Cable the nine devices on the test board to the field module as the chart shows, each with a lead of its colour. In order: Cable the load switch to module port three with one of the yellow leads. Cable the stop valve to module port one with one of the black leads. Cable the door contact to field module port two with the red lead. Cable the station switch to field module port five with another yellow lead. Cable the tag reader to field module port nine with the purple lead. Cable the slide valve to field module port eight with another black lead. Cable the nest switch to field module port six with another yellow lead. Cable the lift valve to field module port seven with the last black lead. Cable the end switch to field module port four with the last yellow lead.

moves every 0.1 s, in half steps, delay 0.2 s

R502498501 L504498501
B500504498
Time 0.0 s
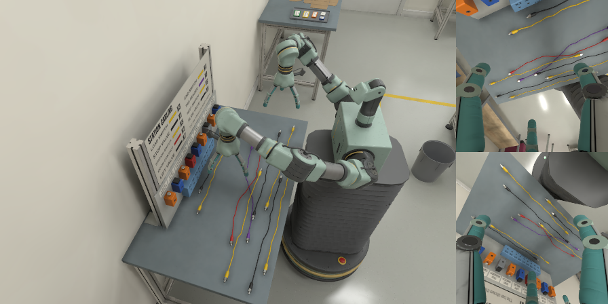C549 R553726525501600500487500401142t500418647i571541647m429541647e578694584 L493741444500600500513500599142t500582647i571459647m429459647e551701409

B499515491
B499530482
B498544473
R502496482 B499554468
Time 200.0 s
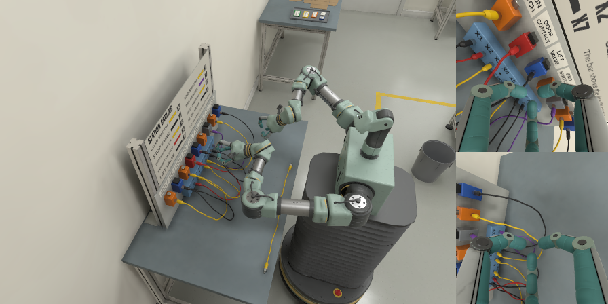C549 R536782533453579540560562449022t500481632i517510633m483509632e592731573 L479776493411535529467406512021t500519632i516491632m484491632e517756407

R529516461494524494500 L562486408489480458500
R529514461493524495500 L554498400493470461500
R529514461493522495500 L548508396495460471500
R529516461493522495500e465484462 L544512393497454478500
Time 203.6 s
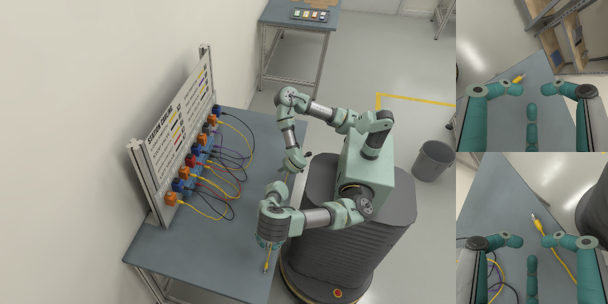C549 R567807496505580559497559420032t500476632i521512633m479512633e557718516 L529801380485573434482432429031t500524633i521488633m480488633e528716364

hold
hold
hold
R508512501504506501500 L506534494e483552488
R514526503508514501500 L508568488e474596478
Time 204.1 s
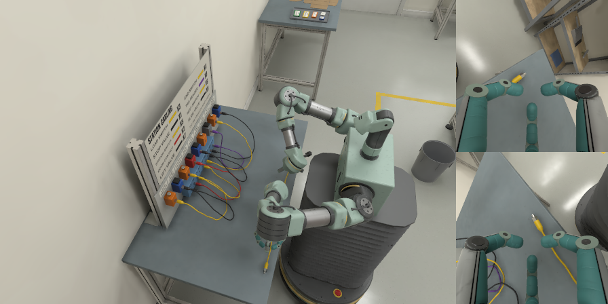C549 R567807496505580559497559420032t500476632i521512633m479512633e557718516 L529801381485573434482432429031t500524633i521488633m480488633e528716365

R517540506510518501500 L508592484e471624475
R514544509511520500500 L505590487e477610481
R512540515510522501500 L503568491
R509534518510522501500 L503546497
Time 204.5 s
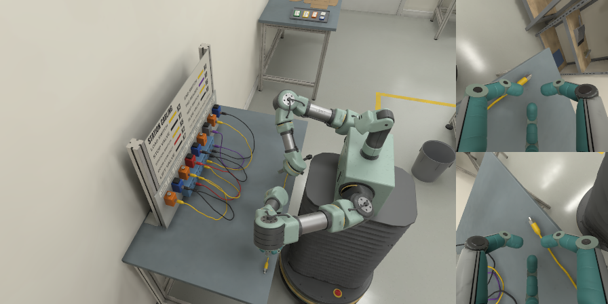C549 R568812496509578562492563422032t500476632i521512633m479512633e556720513 L529811379485573434482432429031t500524633i521488633m480488633e525727362

R507524515510520501500 L504524499
R505516510508516501500
R504508506
hold
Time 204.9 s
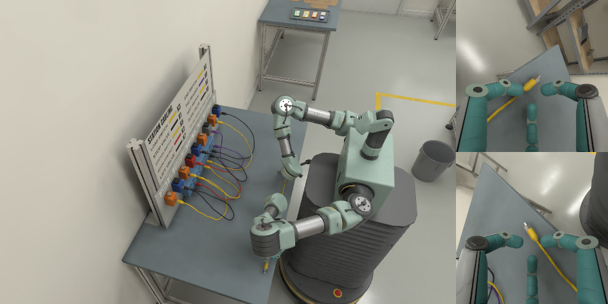C549 R570817499517574565482567428032t500476632i521512633m479512633e553726511 L530819378485573434482432429031t500524633i521488633m480488633e523737361

hold
hold
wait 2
R504504514500506500500 L498502489
R507510528500512500500 L495508477
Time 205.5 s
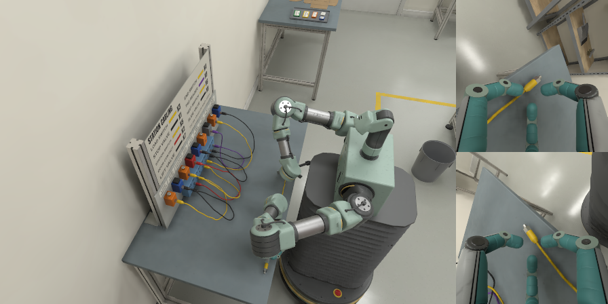C549 R570818499518573566481568429032t500476632i521512633m479512633e553727511 L530819378485573434482432429031t500524633i521488633m480488633e523737361

R510522538500516500500 L494520468
R510528538500516500500 L496528469
R509530529 L499528478
R505526517 L500522487
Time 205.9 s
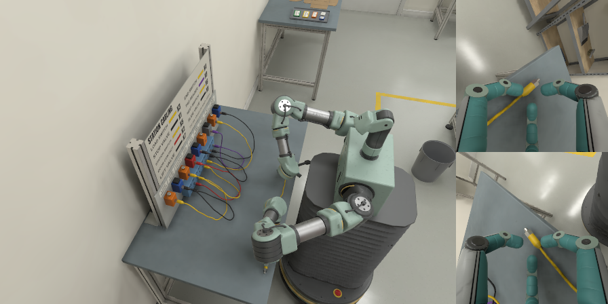C549 R571821504523573564476568431032t500476632i521512633m479512633e554729515 L529822374485573434482432429031t500524633i521488633m480488633e525740356

R504516508 L501512496
hold
Li500499500
Rt500505500i496500500m503500501 Lt500495499i496501500m504500500
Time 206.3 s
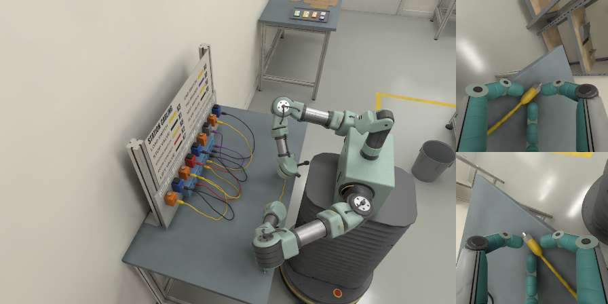C549 R571824505524573564474568431031t500476632i521510632m479510632e553731517 L528825372485574434482432429031t500524633i521489632m480490632e525743355

Rt500506500i495499500m504499501 L503504499t500494500m504501501
Lt500495500
R505504504t500504500i495499500m505499500 Lt500496500i496501500m504501500
Rt500503500i496499500m505500500 Lt500497500i496500501m505501500
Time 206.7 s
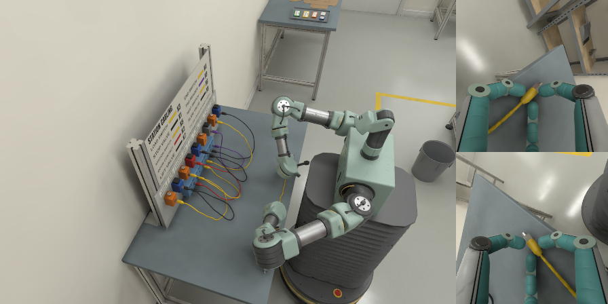C549 R571824506524574563474568431024t500481632i518509632m481508632e553731518 L528825372485574434482433428024t500519633i518491632m482491632e526743355

Rt500503500i496499500m505500500 Lt500496500i496500501m505501500
R504502501t500503500i496500501m505500501 Lt500496500i496500501m505500501
Rt500504500i496500501m504500501 Lt500496499i495500500m505501500
Rt500504500i500502500m500502500 Lt500496500i499498500m500498500
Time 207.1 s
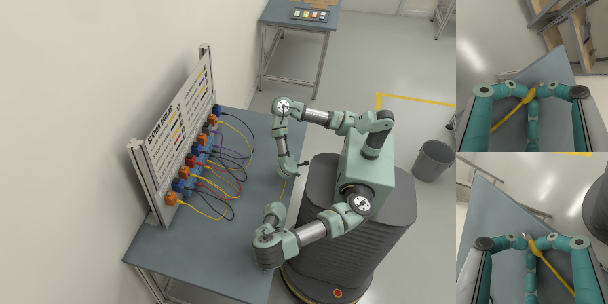C549 R571824506524573563474568431015t500484632i514506632m486506632e553732518 L528825372485574434482432428015t500515633i515494632m486494632e526743354

Rt500504500 Lt500496500
Rt500504500 Lt500496500
Rt500500499i498501500m502501500 Lt500499499i495501498m505501498
Rt500502498i494498497m506498497 Lt500498498i494502497m507503497
hold
Rt500502499m507499497 Li493502496
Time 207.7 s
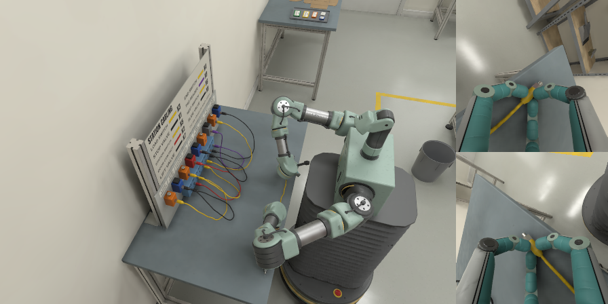C549 R571824506524573564474568432012t500489632i514506632m486506632e553732518 L528825372485573434482432429012t500511632i514493633m487494633e525743355

Rt500503499i493498497 L503500499i492502496m508503496
Ri492498496m508498496 Lt500497498i491502495m508503495
Rt500503498i491498495m509498495 Lm509503494
Rt500503498i490497494m510497494 Lt500497498i490503494m510503493
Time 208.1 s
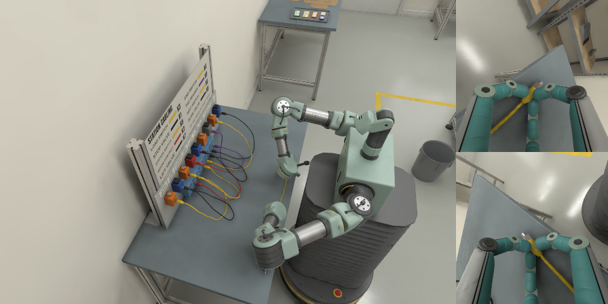C549 R571824506524573564474568431011t500490631i514506632m486505632e553732517 L528825372485574434482432429011t500511631i515494633m487495633e525743355

Rt500504498 Lt500497499i489503494m511504493
Ri489497493m511497493 Li489503493
R499496502t500503499
R495488502
R489476502500496500500t500502500e505484504 L497492501
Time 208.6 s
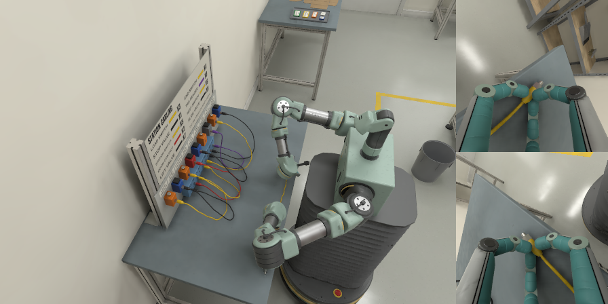C549 R571824506524573564474568431010t500491630i514506633m486505633e553732517 L528825372485574434482432429010t500509630i514494633m487495633e525743355

R482460502502486501500e507472505 L492478506
R480448502502474501500e510462497 L481458512496504501500t500498500i488503493m512503492
R478442503502464501500 L471434522491514497500
R478440503501458503500 L464418530485526495500
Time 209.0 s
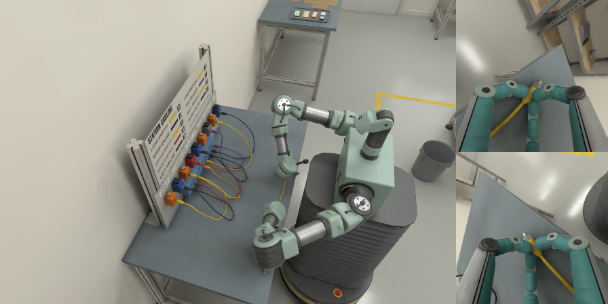C549 R569820506521573565478568430009t500492630i514506633m486506633e554728518 L527823373485573434482432429010t500509630i514494633m487495633e526741355

R476440502503456503500i488497492 L460412535479534493500e490436552
R474442501504456501500t500501500 L462414542477538492500e489440560
R473442503504456501500m512497492 L462420548475540491500t500499500i488503492e489446568
R473446505504456501500 L462428559475540491500e488450576
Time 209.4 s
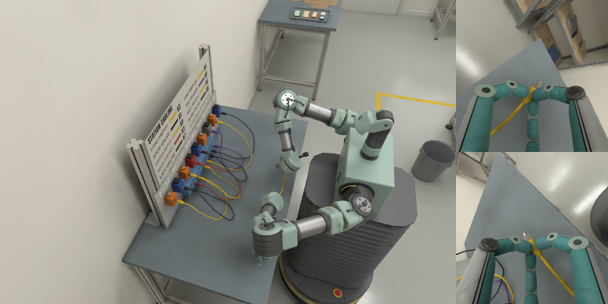C549 R565811506506573569492569428009t500492630i514506632m486506633e556721517 L521812377478569431471428437010t500509631i514494633m487495633e525733360

R473446510502456501500 L465438570474542491500
R470450513502456501500 L467450580474542491500m513503491
R467452516502456501500 L471460587474542489500
R464454519503456503500 L475470593476540489500
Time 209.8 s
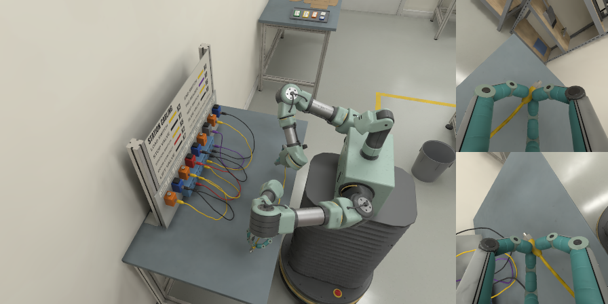C549 R559803507489571569509570429009t500492630i514506632m486506633e559714517 L514800386465561428455422456010t500509631i514494633m487495633e523724371

R461458520503456503500t500500501e525492562 L477478596476540489500
R460460524503456503500m512498492e526502575 L480482597475542491500
R456464527504456501500 L480484599475542491500t500499501m513502491e499498597
R454468528502458501500 L480482599475542491500e503500592
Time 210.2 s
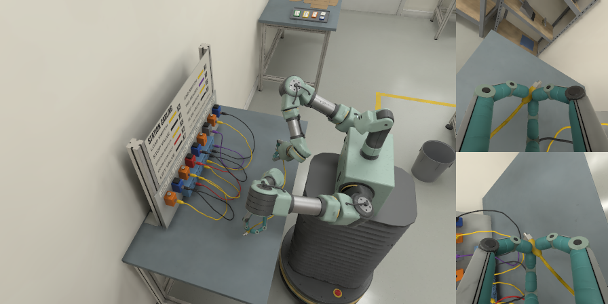C549 R551795510469570564528571435009t500491630i514506633m486506633e564710526 L509795402451552430441421482010t500509631i514494633m487495633e521720392

R453472530502456501500i488497492 L480482599476542489500t500500501e509494588
R453476532502456501500 L480482599476542489500i487502492e511498578
R453478532503456503500 L479482596478542490500
R453480532503456503500 L479480596477540492500
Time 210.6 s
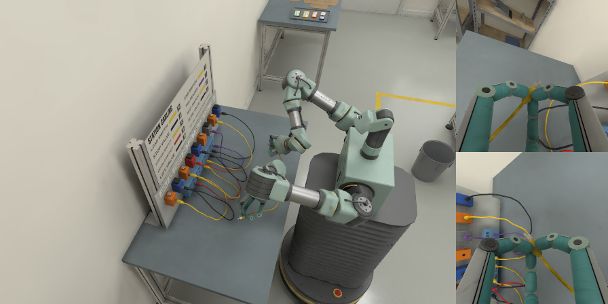C549 R543791515455570556542572445010t500491631i514506633m486506633e569714542 L504793419438546437436424507010t500509631i514494633m487494633e522719407

R453480532503456503500 L477480594477540492500e509506552
R453480532501456503500t500500501 L477478594475542491500e509508548
R454480535503456503500 L479478594476542489500e510506544
R454480535503456503500 L481480595476542489500m514502490
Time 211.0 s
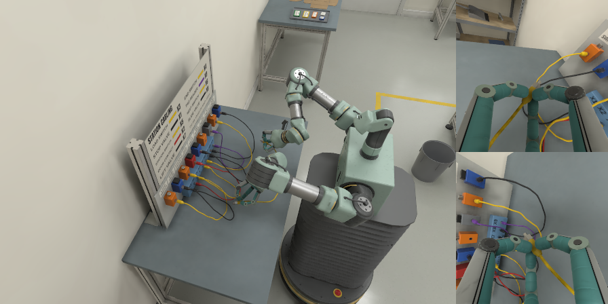C549 R536788519443569545553573456010t500491631i514506633m486506633e575722555 L500790433429543445436429528010t500509631i514493633m487494633e524719415

R454478533503456503500 L479480594476542489500e504518531
R453478532504458501500 L479482594476542489500e501522526
R453478532504464501500 L479480594475542491500e500522523
R453478532503472503500m513498492 L480482593477540492500e495534520
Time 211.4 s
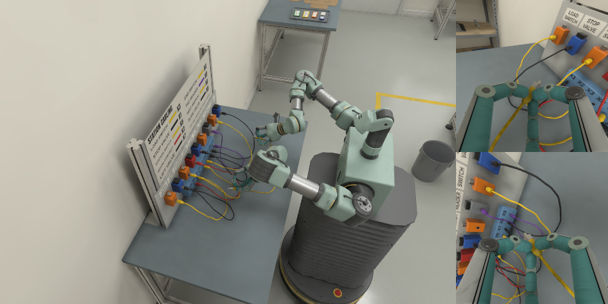C549 R528785524434568531561573470010t500491631i514506632m486506633e586736570 L496787449420541457441438552010t500509631i514493633m487494633e525720422

R451478529 L481482591481534493500e496534522
R452478528 L477490589487526493500e499538527
R450478527 L471498587e500550536
R452478528500498500500 L460510583t500501501
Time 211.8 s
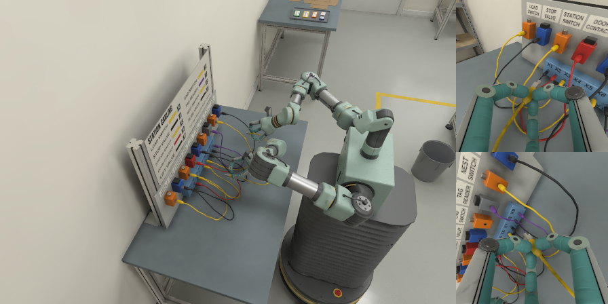C549 R519782529429567522564574480010t500491631i514506633m486506633e595743577 L493785465414540469451449570010t500509631i514493633m487494633e525723426

R450478527i487498491 L452526576i487503491
R450480527t500500501 L444542563
R450480527 L438556548
R452480528 L435566532
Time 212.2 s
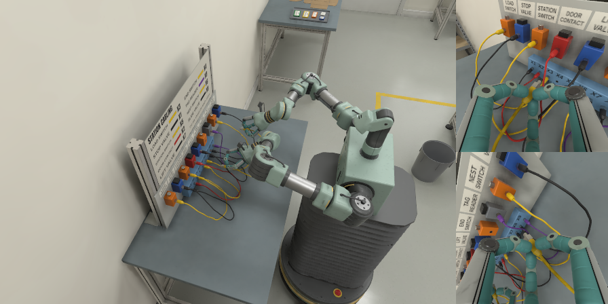C549 R510779535429567521564574480010t500491631i514506632m486506633e595744577 L485788480413541472453451573010t500510632i514494633m487494633e525736433

R453480530m513497491 L436570524
R454482528 L438570520t500495496i489505493m511505492e506598513
R456482527 L438570520
R465482521 L438568518
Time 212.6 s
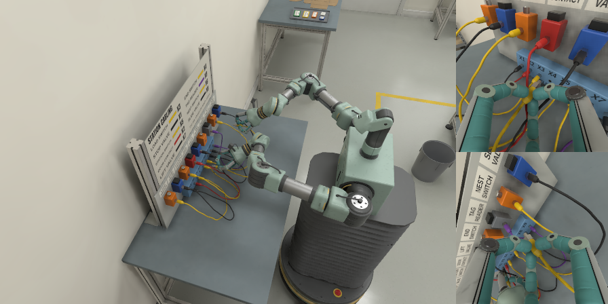C549 R502776540429567521564574480010t500491632i514506632m486506633e594744576 L474799486413541472453451573010t500510632i514494633m487494633e525751436

R474486514 L443564518t500496498
R485490507 L453552513
R493494502 L468536508
L482522504
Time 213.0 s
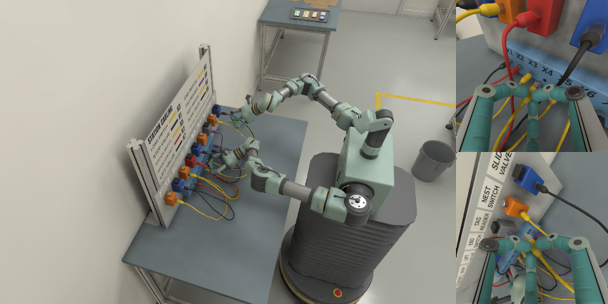C549 R497775543429567521564574480010t500491632i513506632m486506633e593744575 L465809489413541471453451573009t500508629i514494633m487495633e528760439

L492508499
hold
hold
L501498496
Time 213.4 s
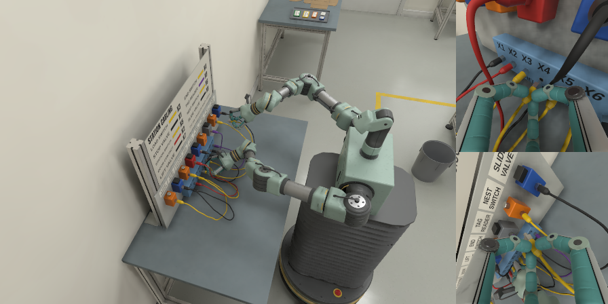C549 R496774543429567521564574480010t500491632i513506632m486506633e592744575 L462813490413541472453451573009t500508629i514494633m487495633e530764442

hold
hold
hold
R502496494
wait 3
R501496496
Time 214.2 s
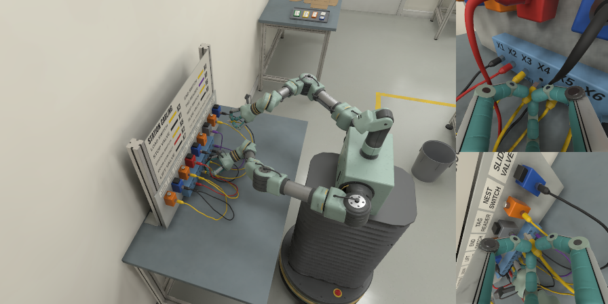C549 R496774543429567521564574480010t500491632i513506632m486506633e592744575 L461813490413541472454450573009t500508629i514494633m487495633e530764442

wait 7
L503498492
hold
hold
hold
hold
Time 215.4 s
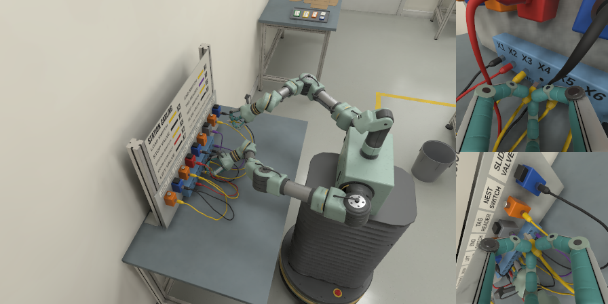C549 R496774543429567521564574480010t500491632i513506632m486506633e592744575 L462813490413541472454450573009t500508629i514494633m487495633e529764441

L498498495497502497500
L493498495496504492500
L492498497
Rm513498491 L494498498
L496498499
